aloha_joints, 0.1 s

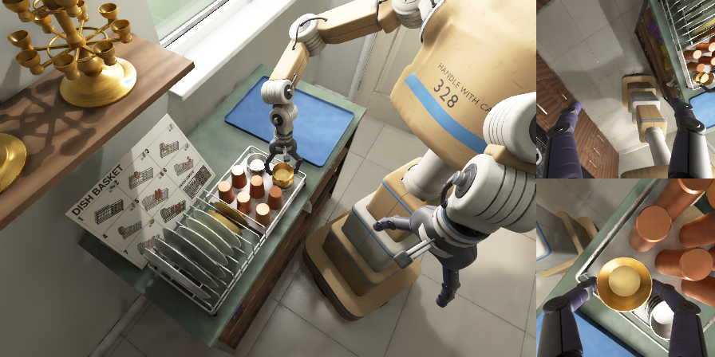R joints 45 48 -71 85 -59 -19 140, 370 -302 937, 10 21 -97, 90 -44 0, 71, tips 0 -47 146, 0 41 147. L joints 130 6 -120 71 -82 45 -123, 441 172 1338, 0 0 -100, 0 -100 0, 126, tips 0 75 146, 0 -74 147. Torso joints 733. Base. Camera 728 179 1848, -28 -45 -85, -86 52 1
[2.271, 0.111, -2.099, 1.236, -1.434, 0.789, -2.153, 1.00, 0.000, 0.075, 0.146, 0.000, -0.074, 0.147, 0.786, 0.831, -1.232, 1.489, -1.026, -0.323, 2.435, 0.57, 0.000, -0.047, 0.146, 0.000, 0.041, 0.147, 0.733, 0.000, 0.000, 0.000]

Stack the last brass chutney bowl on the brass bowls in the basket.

[2.271, 0.112, -2.098, 1.237, -1.434, 0.789, -2.152, 1.00, 0.000, 0.075, 0.146, 0.000, -0.074, 0.147, 0.760, 0.806, -1.243, 1.426, -0.974, -0.319, 2.382, 0.45, 0.000, -0.042, 0.146, 0.000, 0.034, 0.146, 0.733, 0.000, 0.000, 0.000]
